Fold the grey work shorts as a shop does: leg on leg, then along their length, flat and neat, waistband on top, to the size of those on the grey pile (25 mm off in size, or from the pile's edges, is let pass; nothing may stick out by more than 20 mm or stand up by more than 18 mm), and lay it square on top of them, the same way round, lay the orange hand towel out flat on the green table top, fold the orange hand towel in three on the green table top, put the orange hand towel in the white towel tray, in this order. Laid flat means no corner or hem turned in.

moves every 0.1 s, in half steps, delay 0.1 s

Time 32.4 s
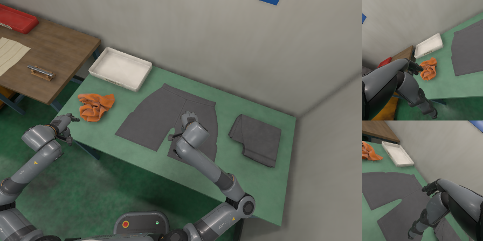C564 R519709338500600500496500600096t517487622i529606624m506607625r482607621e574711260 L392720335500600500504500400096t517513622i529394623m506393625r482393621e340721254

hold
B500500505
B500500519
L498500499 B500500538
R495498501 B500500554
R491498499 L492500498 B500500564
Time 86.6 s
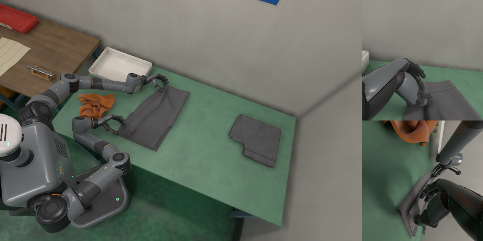C564 R425782368573561470537501593047t517515624i526578625m506578625r485578621e446731301 L489782449577556469463500407046t517485623i526422625m506422624r485422621e360735414

R477494503507500516500 L480492514505500512500
R477492503508500518500 L476490514505500515500
R479490504508500518500e507490500 L476486514505500515500
R479488504506500517500e508482502 L477484512505500515500
R482488503506500517500e509484501 L478484510505500515500
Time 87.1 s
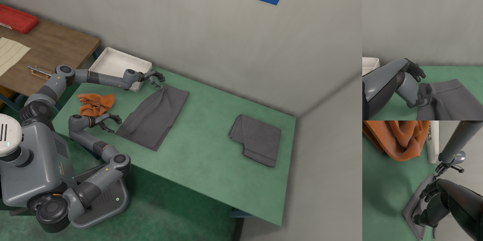C564 R419780369564573474537500593047t517515624i526578625m506578625r485578621e447730300 L483780453571565472463500407046t517485623i526422625m506422624r485422621e358722419

R486488504506500517500e513482498 L481484505505500515500
R489486503506500517500e515478497 L486484501505500515500
R492484502508500518500e516486493 L489480498505500515500
R494482503508500518500 L489480498505500515500e509446505
R495480501508500518500 L492480498507500516500e508452502
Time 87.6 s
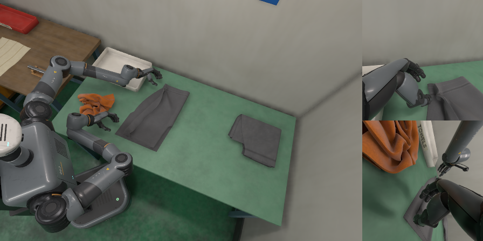C564 R415776371549585480537500593047t517515624i526578625m506578625r485578621e451727298 L478775454560576476463500407046t517485623i526422625m506422624r485422621e358708421

R495480501506500517500 L492478498505500515500e504458500
R496478502506500517500 L493478496505500515500
R496478502507500516500 L495476497505500515500
R499478502507502516500 L496478495505500515500
R499478502505500515500 L497478498504500514500
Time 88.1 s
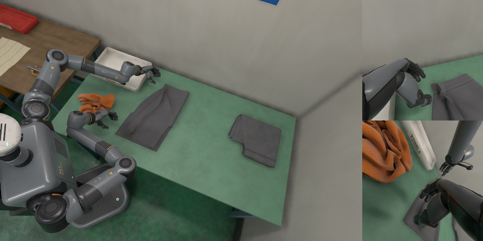C564 R414771371536592485537500593047t517515624i526578625m506578625r485578621e455728294 L476770453551584480463500407046t517485623i526422625m506422624r485422621e359699421

R500486500504500509500 L498488499
R500494500
L500500500
hold
Rt500498500i500502500m500502500r500503500 L501498498502500501500t500502500i500497500m500497500r500497500
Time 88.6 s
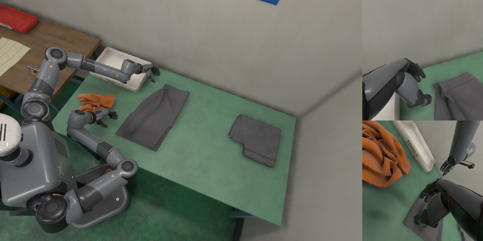C564 R413769372531594487538500593047t517515624i526578625m506578625r485578621e455729292 L476768453547586481463500407046t517485623i526422625m506422624r485422621e360697420

R507500500t500492500i501508500m500508500r499508500 L503498495502500504500t500508500i501492500m500491500r499492500
R516500500500502500500t500487500i501513500m500513500r499513500 L506500490501502505500t500513500i501487500m500486500r499487500
R522500501502504501500t500484500i502516500m500516500r499515500 L506500485503502506500t500516500i501485500m500483500r499485500
R525500501501504503500t500484500i502516500m500517500r499514500 L507500483504500509500t500514501i502483500m500483500r499484500
R530500501501504503500t500484498i501513499m500516500r499516500 L511500481505500512500t500514499i501486499m500485500r499487500
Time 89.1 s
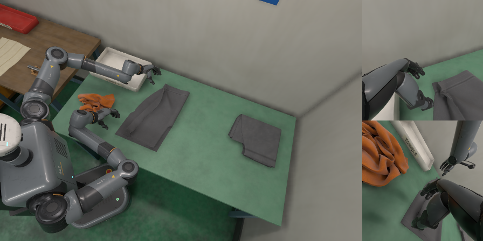C564 R418769372530595487540500592084t516497624i528598625m506597625r483596621e457729290 L477768451542589483462500407084t517503624i528402625m506402625r483403621e362697420

R537502501503506502500i501508498 L514500476506502513500t500510498i501492498
R543502502503508502500 L514500471507502516500r500495500
R547504502502508504500 L515504467510502519500
R552506502504508505500 L515504462511502520500r500498500e539490493
R556506500505510503500e521498473 L517506459510504522500
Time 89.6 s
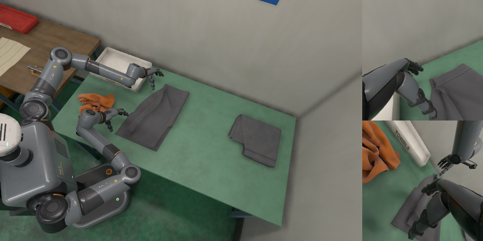C564 R429770372526596488546499589096t516487622i529602625m506607625r482607621e461730284 L480769443527596490461502408096t516513622i529394623m506393625r482393621e370696419

R557506501505510503500 L517506455510504522500
R556508503504510505500 L518508453512502523500
R555512502504510505500 L516510453511502525500
R550514501502508504500 L516512453509502524500
R544520500503508502500 L512518456508502521500
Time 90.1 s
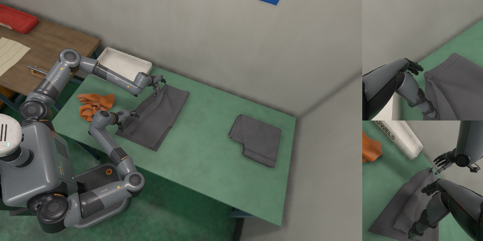C564 R443772373522597489553498585096t516487622i529602625m506607625r482607621e465730277 L483771432508600499458502409096t516513622i529394623m506393625r482393621e382696416

R539524500503508502500 L510524459509502517500
R532524500502506501500 L508528466508502514500
R528524500502506501500 L508530470506502513500
R523522500502504501500 L506528474505502512500e532510484
R520520498502504501500 L504526477504500509500e527508486
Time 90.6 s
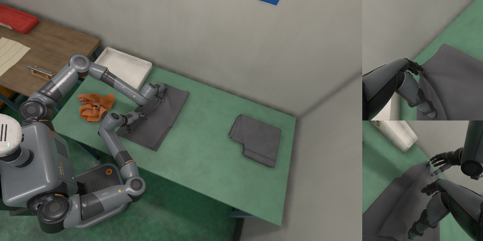C564 R453779372520597489558497581096t516487622i529602625m506607625r482607621e465732274 L485779422492599507456503410096t516513622i529394623m506393625r482393621e392699411

R514516499502504501500 L504520481503500506500e524506486
R512514500 L503516483503500506500
hold
L499504497
R498500499
